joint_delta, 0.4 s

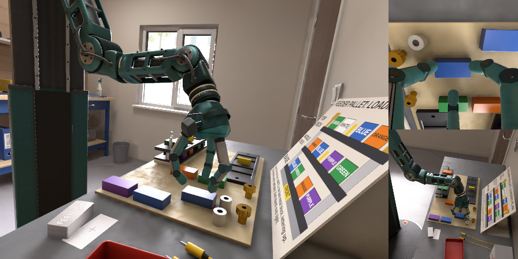R joints -21 21 75 -20 -61 -148, 540 143 64, 0 0 -100, -99 11 1, 55, tips 0 -36 153, 31 18 152, -31 18 153. Torso joints 827. Base. Camera 799 -158 235, -69 71 -17, 70 71 10

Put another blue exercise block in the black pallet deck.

R505502494500508498501t500500500i500500500m500500500 B500500500
